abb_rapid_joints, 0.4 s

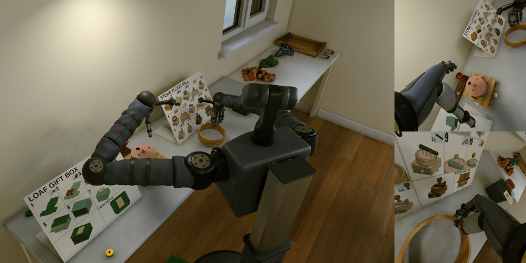R joints 74 23 -83 61 51 -74 74, 694 -189 873, -15 9 -99, 85 -51 -17, 0, tips 16 37 124, 25 52 125, 5 52 125, -13 48 122, -28 50 109. L joints 99 76 -73 126 83 -81 41, 455 284 1137, 0 0 -100, -98 18 0, 96, tips 15 28 114, 21 -121 114, 4 -122 115, -13 -122 112, -29 -118 91. Torso joints 703. Base. Camera -595 595 1954, 70 -37 -61, -42 -91 7
T_ROB_R: MoveAbsJ [74.4,23.3,-83.3,60.9,51.0,-74.5,73.6], vmax, fine, tool0;
T_ROB_R: g_MoveTo 0.0;
T_ROB_R: Set_thumb [16.4,37.3,124.0];
T_ROB_R: Set_index [24.6,52.3,125.4];
T_ROB_R: Set_middle [4.6,52.3,124.6];
T_ROB_R: Set_ring [-12.8,48.1,121.6];
T_ROB_R: Set_little [-27.8,50.1,109.0];
T_ROB_L: MoveAbsJ [98.7,76.0,-72.6,126.3,83.0,-81.2,40.8], vmax, fine, tool0;
T_ROB_L: g_MoveTo 96.0;
T_ROB_L: Set_thumb [15.3,27.6,114.1];
T_ROB_L: Set_index [20.7,-121.4,114.2];
T_ROB_L: Set_middle [4.2,-121.7,115.4];
T_ROB_L: Set_ring [-12.8,-121.7,111.9];
T_ROB_L: Set_little [-28.6,-118.0,91.1];
Set_torso [703.2];
Set_base [0.0,0.0,0.0];

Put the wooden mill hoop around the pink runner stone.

T_ROB_R: MoveAbsJ [78.9,32.9,-80.3,78.7,54.1,-85.1,76.5], vmax, fine, tool0;
T_ROB_R: Set_thumb [19.2,71.6,105.9];
T_ROB_R: Set_index [19.5,31.4,114.7];
T_ROB_R: Set_middle [4.5,44.7,120.5];
T_ROB_R: Set_ring [-12.3,44.9,120.4];
T_ROB_R: Set_little [-27.8,50.5,109.0];
T_ROB_L: MoveAbsJ [98.8,76.0,-72.6,126.4,83.1,-81.3,40.9], vmax, fine, tool0;
T_ROB_L: Set_thumb [15.2,27.4,114.2];
T_ROB_L: Set_index [21.0,-121.6,114.1];
T_ROB_L: Set_middle [4.2,-121.6,115.4];
T_ROB_L: Set_ring [-12.9,-121.9,111.8];
T_ROB_L: Set_little [-28.5,-118.1,91.9];
